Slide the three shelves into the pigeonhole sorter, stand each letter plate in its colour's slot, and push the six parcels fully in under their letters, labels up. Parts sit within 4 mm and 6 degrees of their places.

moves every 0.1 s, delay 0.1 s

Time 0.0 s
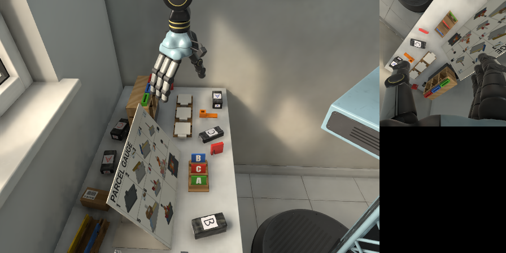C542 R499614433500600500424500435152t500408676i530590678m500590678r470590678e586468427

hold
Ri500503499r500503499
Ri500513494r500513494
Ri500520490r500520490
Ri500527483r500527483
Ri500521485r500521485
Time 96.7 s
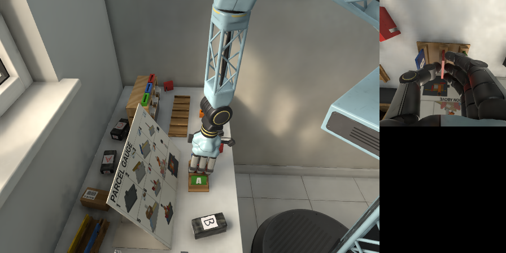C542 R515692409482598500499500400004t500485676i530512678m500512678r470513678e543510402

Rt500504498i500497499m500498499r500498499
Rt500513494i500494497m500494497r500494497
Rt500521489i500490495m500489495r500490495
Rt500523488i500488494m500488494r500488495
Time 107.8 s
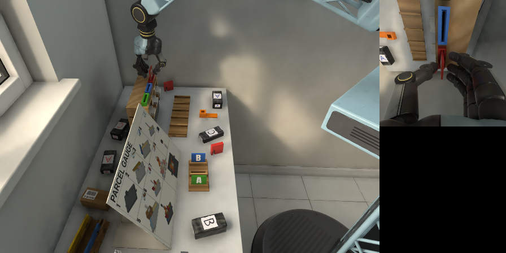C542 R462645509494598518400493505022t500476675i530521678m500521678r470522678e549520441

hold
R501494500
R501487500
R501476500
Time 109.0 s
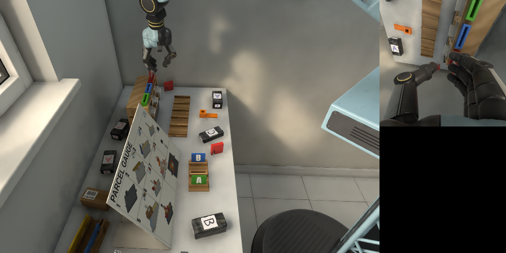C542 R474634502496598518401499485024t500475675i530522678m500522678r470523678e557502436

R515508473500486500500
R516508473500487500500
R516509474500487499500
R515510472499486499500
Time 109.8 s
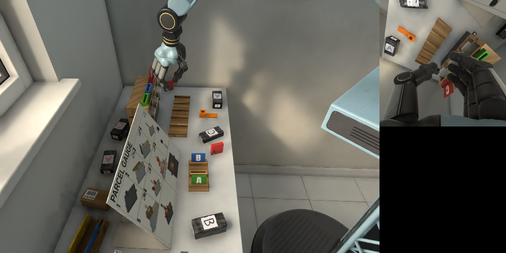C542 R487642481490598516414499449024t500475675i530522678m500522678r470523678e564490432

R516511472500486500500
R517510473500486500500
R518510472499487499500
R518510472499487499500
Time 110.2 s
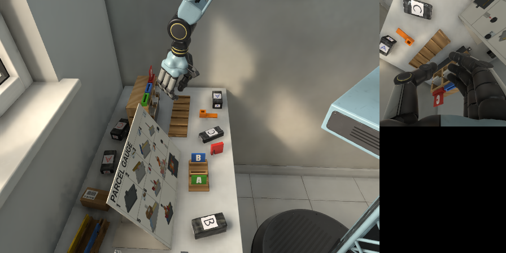C542 R493646469487598514426500433024t500475675i530522678m500522678r470523678e566487430

R516509473500486500500
R515509472500486500500
R515509471500486500500
R515511471499487500500
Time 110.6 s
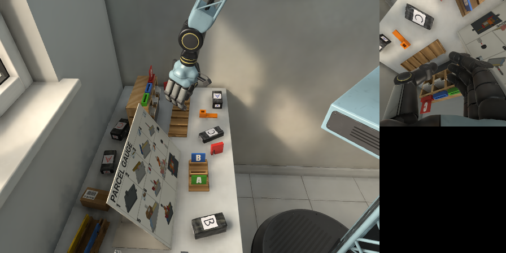C542 R500650458485598511440500420024t500475675i530522678m500522678r470523678e568484429

R515513473499487500500
R513516475500487500500
R511519476500487500500
R509521477500487499500
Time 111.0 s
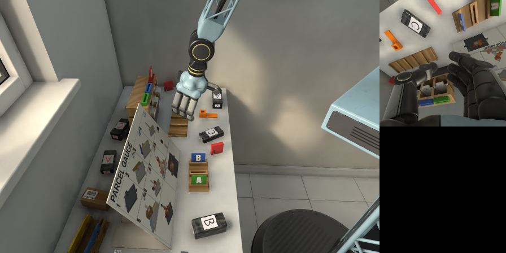C542 R505655447483598508455500410024t500475675i530522678m500522678r470523678e567484428

R509521478499487499500
R509521478500487500500
R510521478500488500500
R511521477500488500500
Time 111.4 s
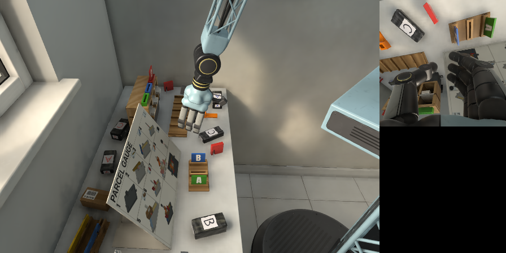C542 R509664437482598505473500404024t500475675i530522678m500522678r470523678e563488426

R510520479500487500500
R511521480500487500500
R510522480500488500500
R509524484499491500500
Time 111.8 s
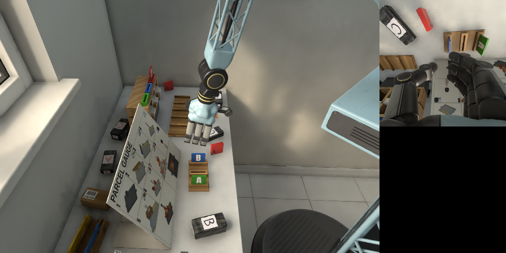C542 R513672429482598502490500400024t500475675i530522678m500522678r470523678e557493422

R506525489499494500500
R503523495500497500500
R500518497
R500510499
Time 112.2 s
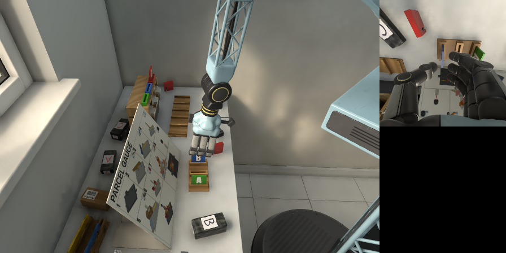C542 R516682424482598500500500400024t500475675i530522678m500522678r470523678e551501420

hold
hold
hold
hold
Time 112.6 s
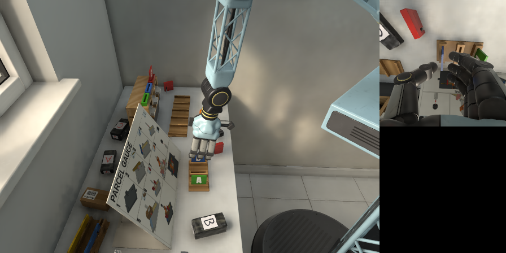C542 R516685423482598500500500400024t500475675i530522678m500522678r470523678e550503418

R500503500
R501507500
R500513500
R500515500
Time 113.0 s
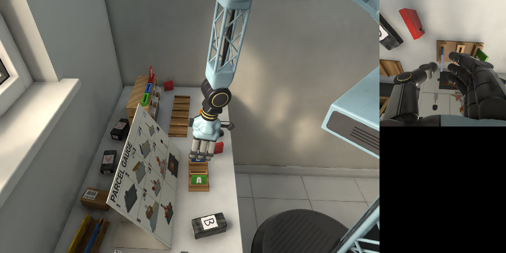C542 R516686423482598500500500400024t500475675i530522678m500522678r470523678e549504418

R500514500
R500510500
R500506500
hold
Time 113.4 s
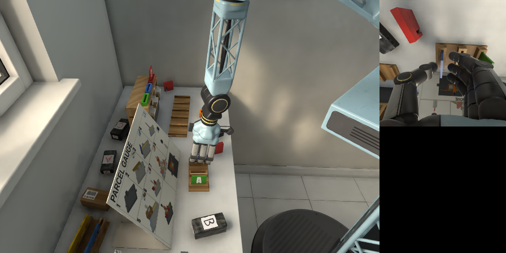C542 R516692423482598500500500400024t500475675i530522678m500522678r470523678e546509418

R500500500
hold
hold
Rt500502501i500497500m500497500r500497500
Rt500504501i500495500m500495500r500495500
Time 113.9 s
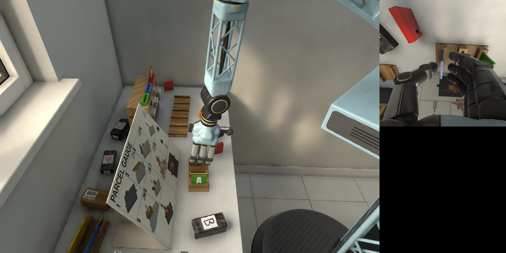C542 R515692423482598500500500400024t500475675i530522678m500522678r470523678e546510417

Ri500495500
Rt500505500i500495500m500495500r500495500
Rt500506500i500495500m500495500r500495500
Rt500506500i500495500m500495500r500495500
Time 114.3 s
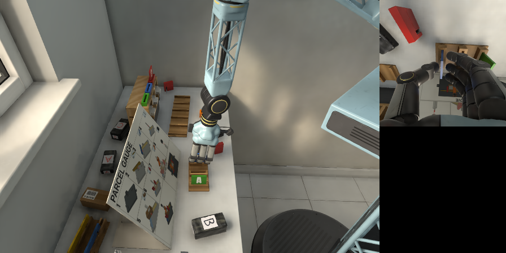C542 R515692423482598500500500400013t500480676i530516678m500517678r470517678e546510417

Rt500506500i500495500m500495500r500495500
Rt500506500i500495500m500495500r500495500
Rt500506500i500495500m500495500r500495500
Rt500501500i500499500m500499500r500495500
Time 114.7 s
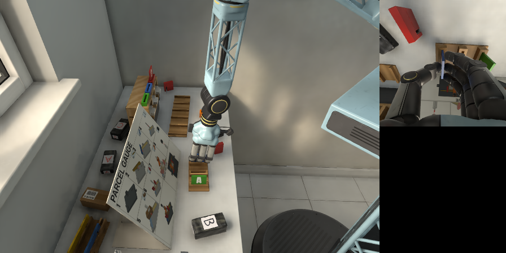C542 R515692423482598500500500400002t500486677i530511678m500511678r470512678e546510417

Rt500509496i500496498m500496498r500496498
Rt500518491i500491496m500491496r500492496
Rt500525486i500487494m500488494r500489494
Rt500523488
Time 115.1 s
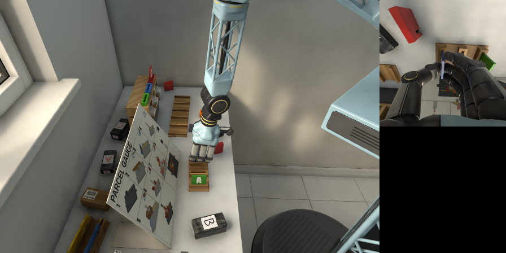C542 R515692423482598500500500400000t500487676i530510678m500510678r470510678e546510417

Rt500523488m500487495r500488495
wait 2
R501493500
R501486500
R501478500
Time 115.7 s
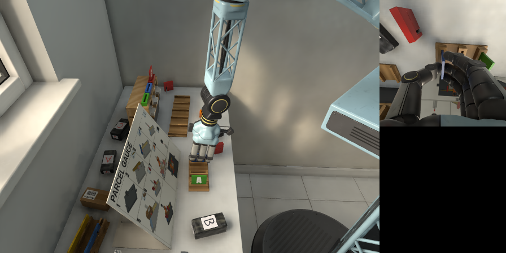C542 R516691423482598500500500400000t500488676i530510678m500510678r470510678e546509417

R501474501
R501472501
R500471501
R499471503500501500500
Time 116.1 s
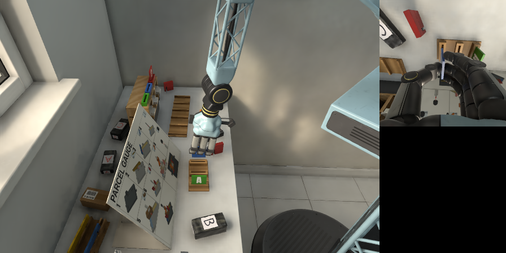C542 R516680423482598500500500400000t500488676i530510678m500510678r470510678e551500418

R498472506500503500500
R496475511499507500500
R492477514499511500500
R489478518500514500500
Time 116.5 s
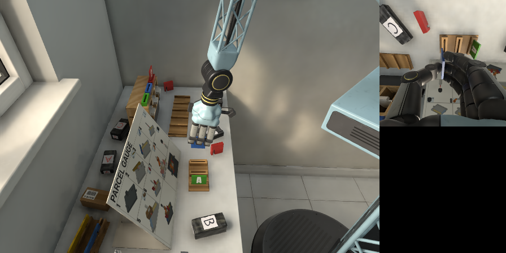C542 R515669426482598501493500400000t500488676i530510678m500510678r470510678e559491421

R489479517500514500500
R489478517500514500500
R489478518500514500500
R489478518500515500500e510489497
